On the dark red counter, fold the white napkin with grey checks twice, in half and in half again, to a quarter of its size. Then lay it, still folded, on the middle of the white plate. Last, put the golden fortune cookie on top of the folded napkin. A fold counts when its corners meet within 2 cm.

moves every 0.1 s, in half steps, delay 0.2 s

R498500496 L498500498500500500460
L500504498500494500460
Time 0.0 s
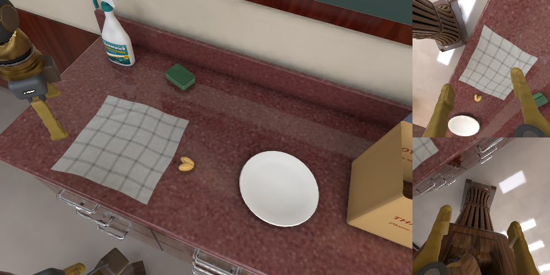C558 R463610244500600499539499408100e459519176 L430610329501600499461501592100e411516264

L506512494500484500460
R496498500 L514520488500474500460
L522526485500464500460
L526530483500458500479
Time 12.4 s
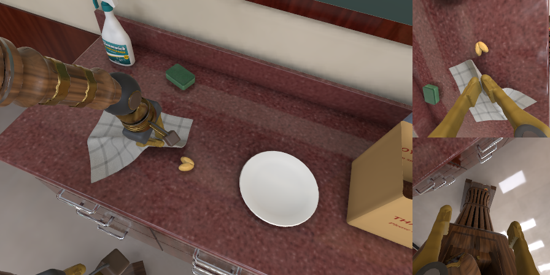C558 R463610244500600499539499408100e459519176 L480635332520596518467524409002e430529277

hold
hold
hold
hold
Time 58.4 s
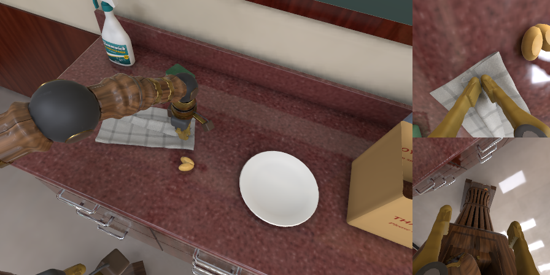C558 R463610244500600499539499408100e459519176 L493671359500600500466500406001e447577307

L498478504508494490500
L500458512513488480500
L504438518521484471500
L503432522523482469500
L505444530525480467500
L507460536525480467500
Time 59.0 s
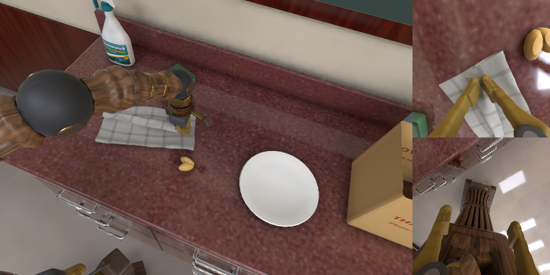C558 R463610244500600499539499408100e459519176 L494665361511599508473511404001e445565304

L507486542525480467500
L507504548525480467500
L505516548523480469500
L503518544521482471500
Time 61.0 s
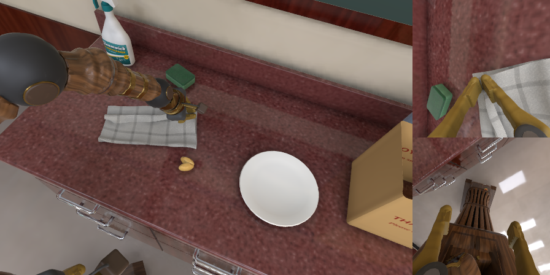C558 R463610244500600499539499408100e459519176 L499664375537585538502540409002e440564312

L494508504
L492500502500500500500
hold
hold
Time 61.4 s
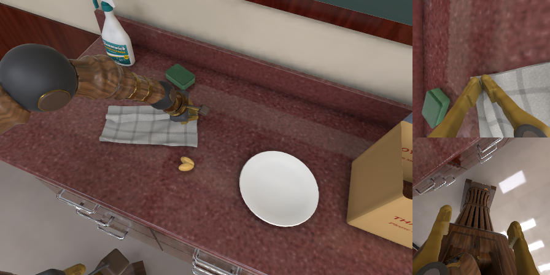C558 R463610244500600499539499408100e459519176 L500667377538584538502540408002e440567313

hold
hold
hold
hold
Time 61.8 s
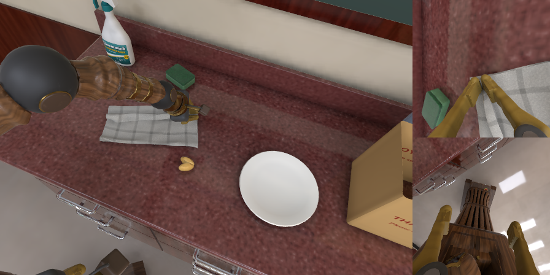C558 R463610244500600499539499408100e459519176 L500668377538585537502540408002e440567313

L492496502
hold
hold
L490498502
hold
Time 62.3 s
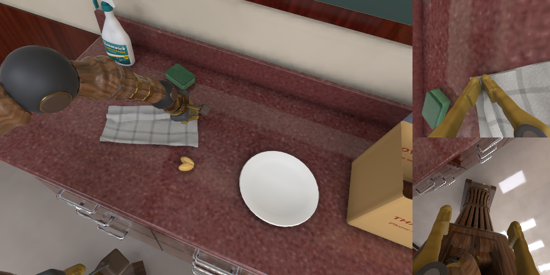C558 R463610244500600499539499408100e459519176 L501667377538585537502540408002e440567313

hold
L490498502500498498534
L490498508
L491498518
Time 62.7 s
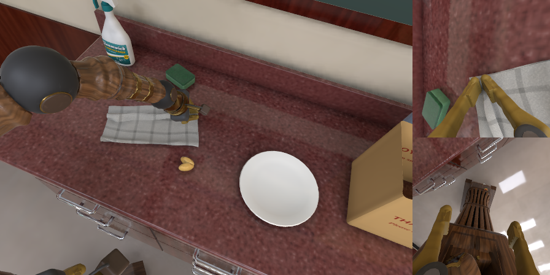C558 R463610244500600499539499408100e459519176 L501667377538585537502540408004e440567313

L491498534500500500500
L491498544
L491496552
L489494554
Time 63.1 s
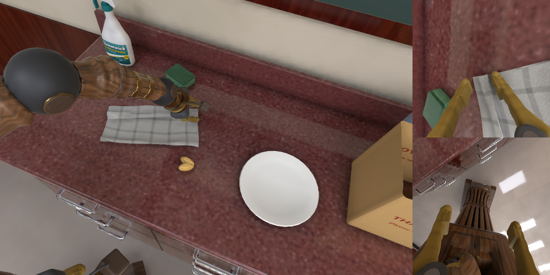C558 R463610244500600499539499408100e459519176 L501668382538585537502539408036e440570315

L491484548
L491470540
L491446526
L490424516
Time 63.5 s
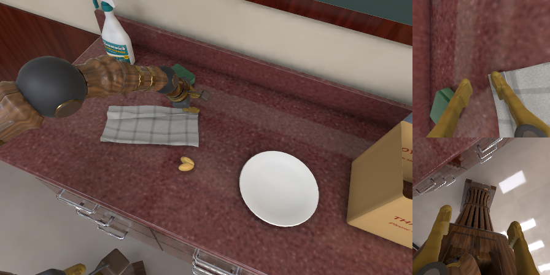C558 R463610244500600499539499408100e459519176 L501666391538585537502539408036e440576317

L490416508
L490426502
L492452500
L492476500
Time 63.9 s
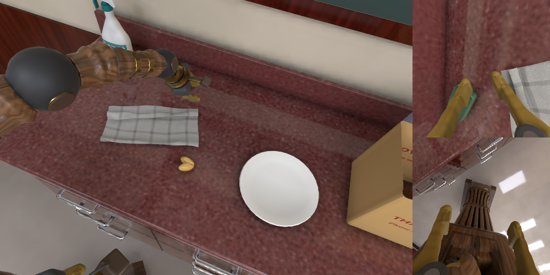C558 R463610244500600499539499408100e459519176 L501654393538585537502539408036e438569316

hold
hold
hold
hold
L480498493500508502540
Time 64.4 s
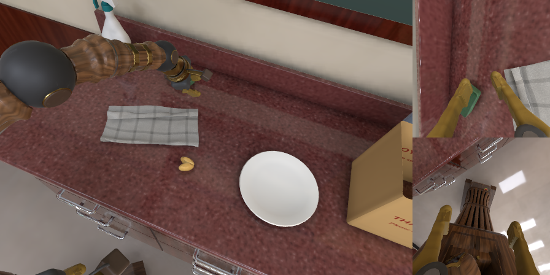C558 R463610244500600499539499408100e459519176 L501651393538585537502539408036e438567316

L466500485500518506540
L449502477500528512540
L441502474500536514540e490504514
L437504472498540516531e488506516
L439504470498542516500e488506516
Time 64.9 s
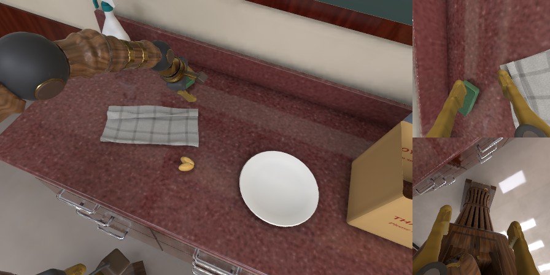C558 R463610244500600499539499408100e459519176 L496652391538586533490539409079e435562318

L439504470498542518500e487508518
L439504468498542518500e490508514
L439506470498542518500
L441506470500542518500
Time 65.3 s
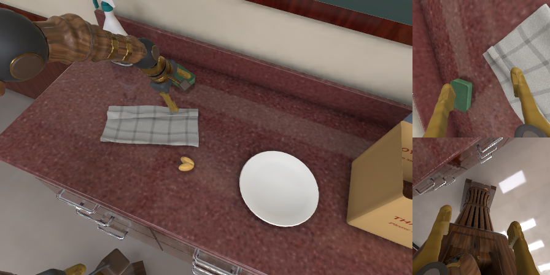C558 R463610244500600499539499408100e459519176 L487653386536590523463537415100e429556321

L441504472500542518500
L441504472498542518500
L441504472498542518500
L441504472498542518500
